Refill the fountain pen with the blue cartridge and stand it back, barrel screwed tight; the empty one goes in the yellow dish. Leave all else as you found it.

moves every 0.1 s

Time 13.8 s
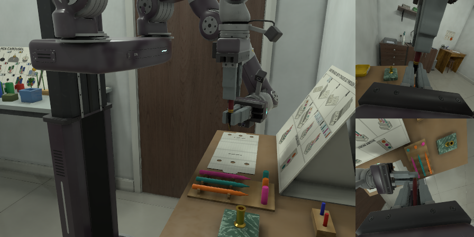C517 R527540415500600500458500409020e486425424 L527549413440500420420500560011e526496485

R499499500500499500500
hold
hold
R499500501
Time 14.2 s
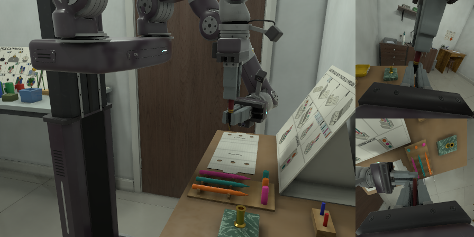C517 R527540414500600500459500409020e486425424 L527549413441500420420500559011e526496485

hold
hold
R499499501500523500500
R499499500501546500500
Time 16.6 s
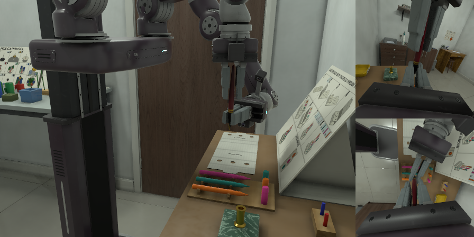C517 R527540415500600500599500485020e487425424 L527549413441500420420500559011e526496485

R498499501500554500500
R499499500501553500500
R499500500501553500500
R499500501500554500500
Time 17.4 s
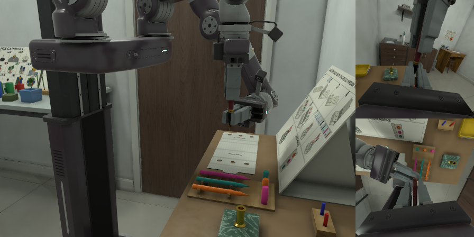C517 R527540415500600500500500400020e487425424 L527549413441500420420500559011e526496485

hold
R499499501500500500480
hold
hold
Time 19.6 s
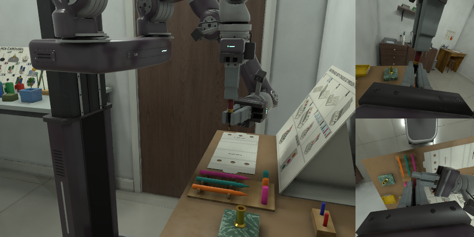C517 R527540415499600500517500599011e487425424 L527549413440500420420501560011e526496485

R499499501500445499500
R499499500499447499500
R499499501499446500500
R499499501499446500500
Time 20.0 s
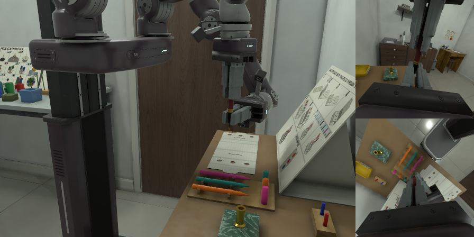C517 R527540415499600500438500579011e487425424 L527549413440500420420500560011e526496485

R499500501500446499500 L500499501
R499499500500446499500
R499499500499446500500
R499499500499446500500
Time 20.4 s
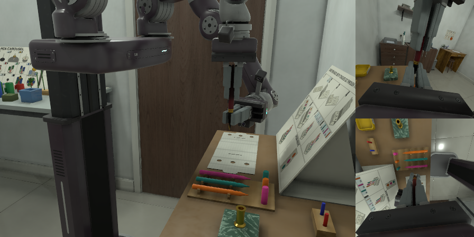C517 R527540415499600500400499507011e487425424 L527549413441500420420500559011e526496485

R499499501499446499500
R499499501499446499500
R499499500499446500500
R499499500500446500500
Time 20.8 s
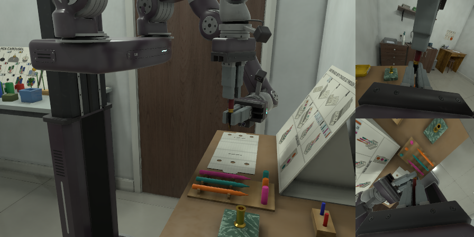C517 R527540415499600500428499430011e487425424 L527549413441500420420500559011e526496485

R499500500500450499515
R499500501499469499509
R499499501
R500499501500499500500
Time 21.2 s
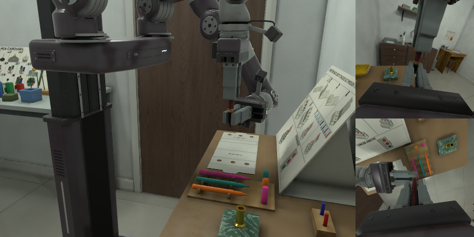C517 R527540415500600500459499409020e487425424 L527549413441500420420500559011e526496485

hold
R499499500
hold
hold
hold
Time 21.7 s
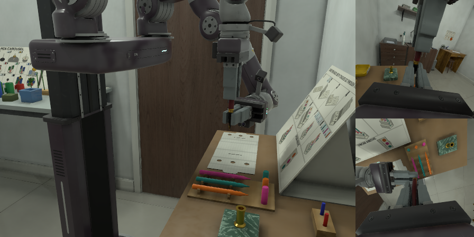C517 R527540415499600500459500409020e487425424 L527549413441500420420500559011e526496485

R499499501500523499500
R499499501500546500500
R499499500501553500500
R500499500501554500500
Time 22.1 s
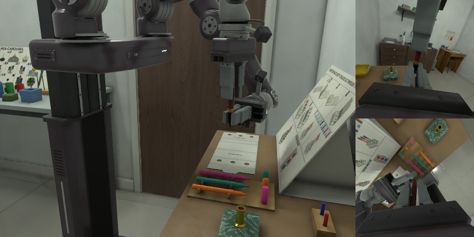C517 R527540415500600500417500445020e487425424 L527549413441500420420500559011e526496485

R499499501500554500500
R499499501500554500500
R499499501500553500500
R499500500501554500500
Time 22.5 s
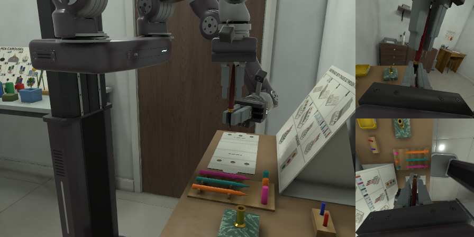C517 R527540415500600500403500525020e487424424 L527549413440500420420500560011e526496485

R499500500501554500500
R499499501501554501500
R499499501501554501500
R499499501500554500500
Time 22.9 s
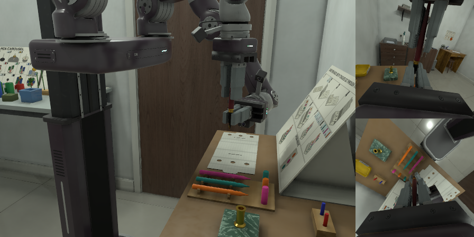C517 R527540415500600500453500588020e487425424 L527549413440500420420500560011e526496485

R499499500500554500500
R499499501500554500500
R499499501501554500500
R499499501501554500500
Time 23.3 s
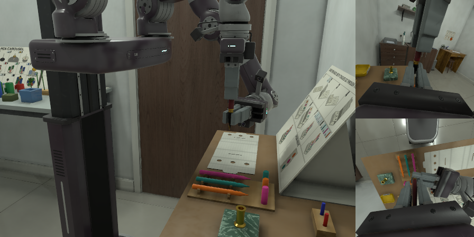C517 R527540415500600500535500594020e487424424 L527549413440500420420500560011e526496485

R499499500500554500500
R499499500500553500500
R499499501501554500500
R499500501501554500500
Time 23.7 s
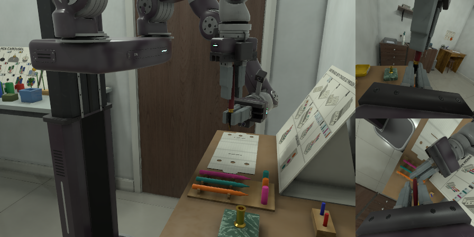C517 R527540415500600500593500537020e487424424 L527549413440500420420500560011e526496485

R500500500500553500500
R500499500500554500500
R499499501500554500500
R499499501500554500500
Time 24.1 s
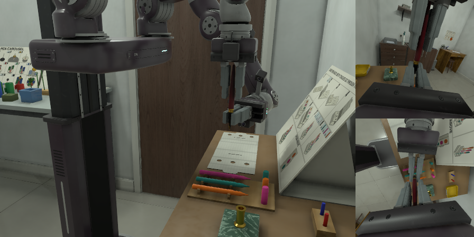C517 R527540414499600500589501455020e487425424 L527549413440500420420500560011e526496485

R499499501500553499500
R499499501500554499500
R499499501501554500500
R499499501501549500500
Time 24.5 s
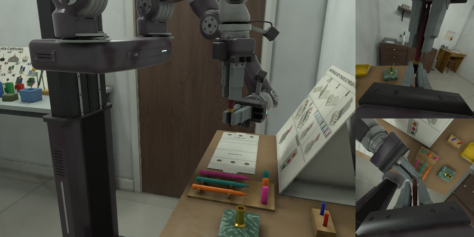C517 R527540415500600500527500404020e487424424 L527549413440500420420500560011e526496485

R499499500500531500500
hold
hold
R499499501500500500480
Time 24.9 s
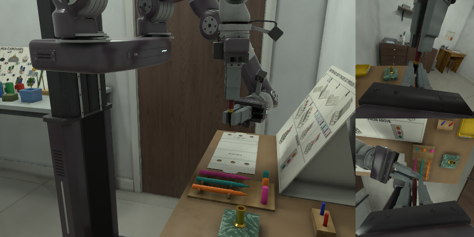C517 R527540415500600500500500400020e487424424 L527549413440500420420500560011e526496485

hold
hold
hold
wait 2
R499499500499476500500
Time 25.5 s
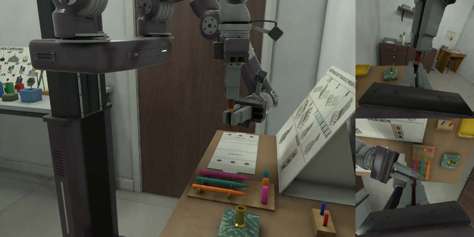C517 R527540415500600500500500400011e487424424 L527549413441500420420500559011e526496485

R499499500499453500500
R499499501500447500500
R499499501500447500500
R499499501499446499500
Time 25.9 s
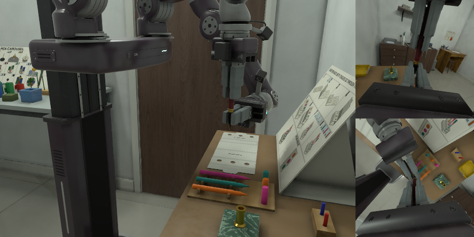C517 R527540415500600500570500429011e487424424 L527549413440500420420500560011e526497485

R499499501499447499500
R499499500499447500500
R499499500499446500500
R499500501499445500500
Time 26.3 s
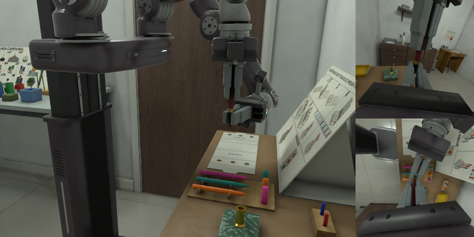C517 R527540415500600500600500503011e487424424 L527549413440500420420501560011e526496485

R499499501499446500500
R499499501500447500500
R499499500500446500500
R499499500499446499500
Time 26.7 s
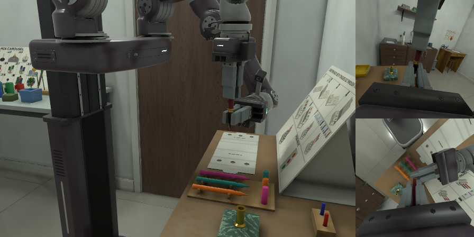C517 R527540415499600500564500577011e487424424 L527549413440500420420501560011e526496485

R499499501499446499500
R499499501499446500500
R499499501500447500500
R499499501500447499500
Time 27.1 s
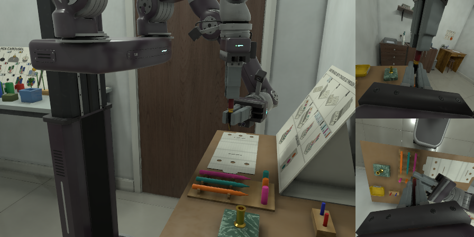C517 R527539415499600500486500599011e487424424 L527549413440500420420500560011e526496485

R499499500499446499500
R498499500499446500500
R498499501499445500500
R499499501499446500500
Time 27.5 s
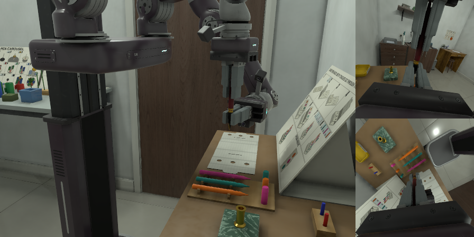C517 R527539415500600500417500555011e487424424 L527549413440501420420500560011e526496485

R499499500500447500500
R499499500500446499500
R499499500499446499500
R499499500499445499500
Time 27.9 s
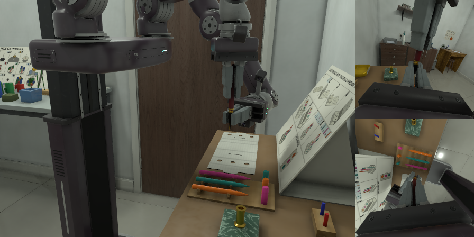C517 R527539415500600500403500476011e487424424 L527549413441501420420500559011e526496485

R499499501499446499500
R499499500499446499500
R499499500500450500514
R499499500500470500509
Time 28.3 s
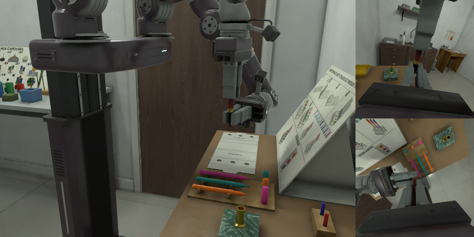C517 R527539415499600500451500413025e487424424 L527549413441500420420500559011e526496485

R500499501500490499500
hold
hold
hold
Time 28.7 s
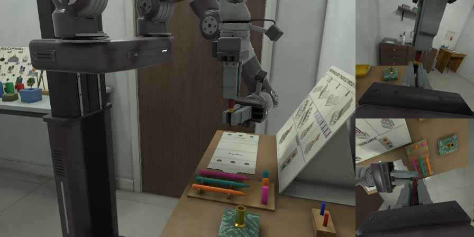C517 R527539415500600500459500409020e487424424 L527549413441500420420500559011e526496485

R499500500500524500500
R499500500500547500500
R499499500500554500500
R499499501500554500500
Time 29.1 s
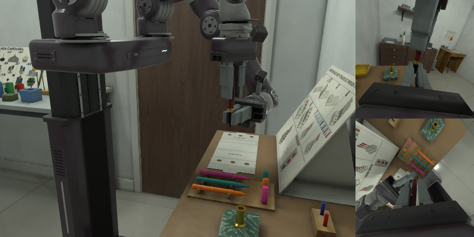C517 R527539414500600500411500454020e487424424 L527549413440500420420500560011e526496485

R499499501500553500500
R499499501501554500500
R499499501501554500500
R499499500501554501500
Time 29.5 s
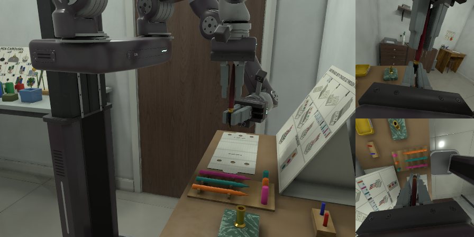C517 R527539415500600500406500535020e487424424 L527549413440500420420500560011e526496485

R499499500500554501500
R499499501500554500500
R499499501500554500500
R499499501501555500500
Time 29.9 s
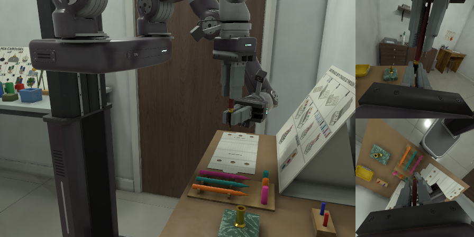C517 R527539415500600500463500593020e487424424 L527549413440500420420500560011e526496485

R499499501501554500500
R499500500500553500500
R499500500500554500500
R499499501501554500500
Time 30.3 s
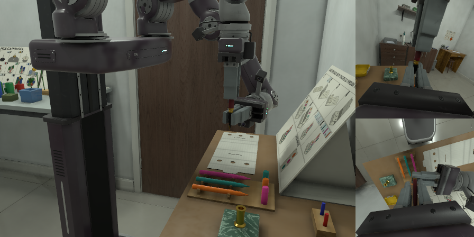C517 R527540415500600500544500590020e487424424 L527549413440500420420500560011e526496485

R499499501501554500500
R500499501500554500500
R500499501500554500500
R499499501501554500500
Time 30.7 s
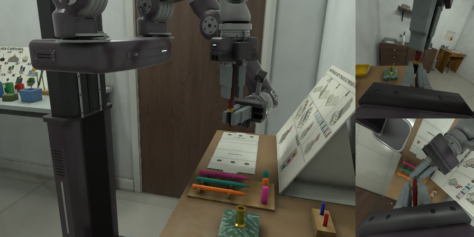C517 R527539415499600500596501527020e487424424 L527549413440500420420500560011e526496485

R499499500501554500500
R499499500500554500500
R499499500500553500500
R499499501500554500500
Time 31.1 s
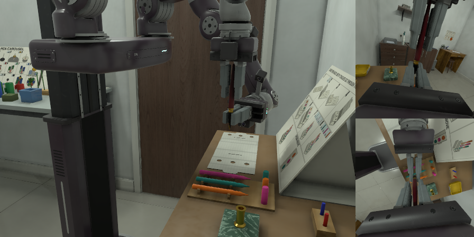C517 R527539414499600500585501447020e487424424 L527549413440500420420500560011e526496485

R499499501500554500500
R499499501500554500500
R499499500500554500500
R499499500500550500500
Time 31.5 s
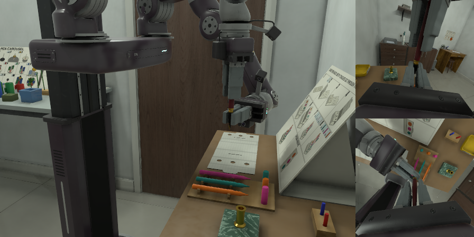C517 R527539414499600500518500402020e487424424 L527549413440500420420500560011e526496485

R499499501500530499500
R500499501500510499500
hold
R499499501500500500480
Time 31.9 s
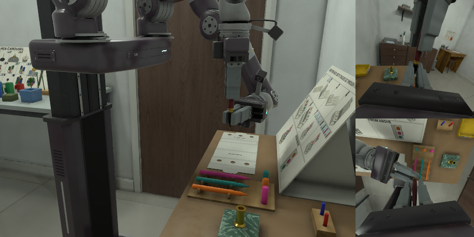C517 R527539415500600500500500400018e487424424 L527549413441500420420500559011e526496485

hold
hold
hold
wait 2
R499499500500478500500
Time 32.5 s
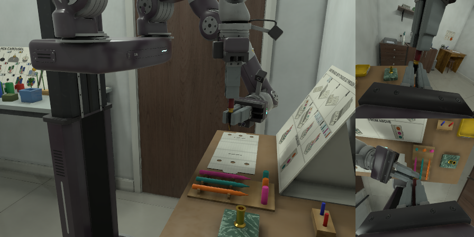C517 R527539415500600500505500400011e487424424 L527549413440500420420500560011e526496485

R499499500499456500500
R499499501499450500500
R499499501499449500500
R499499501499449500500
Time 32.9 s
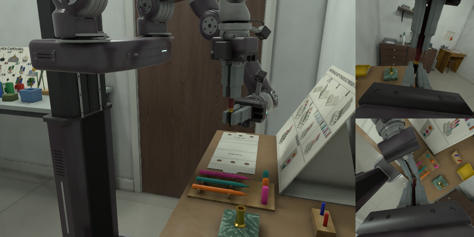C517 R527539415500600500573500432011e487424424 L527549413440500420420500560011e526497485

R499499500499450500500
R499499500500450500500
R499499500500450500500
R499498501499450500500
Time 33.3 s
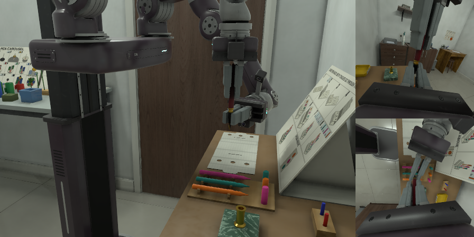C517 R527539415499600501600500503011e487424424 L527549413440500420420500560011e526496485

R499498501499449499500
R499498501499449499500
R499498500499449500500
R499498500499450500500
